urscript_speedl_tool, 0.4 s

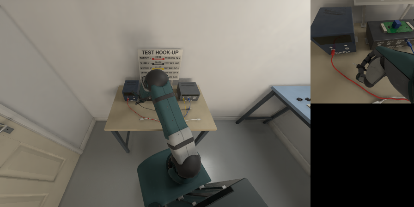R -169 750 634, -60 80 -5, 46 39 80, 1, tips 18 35 106, 18 56 108, 6 45 63. Base. Head -20 50. Camera 840, 0 76 65, 100 0 0

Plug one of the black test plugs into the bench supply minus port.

speedl(in_tool([0.059, 0.005, 0.041, 0.07, 0.40, 0.98]), a=5)
rq_move(255)
set_thumb([0.000, 0.000, 0.000])
set_index([0.000, 0.000, 0.000])
set_middle([0.000, 0.000, 0.000])
set_base([0.000, 0.000, 0.000])
set_head([0.00, 0.00])
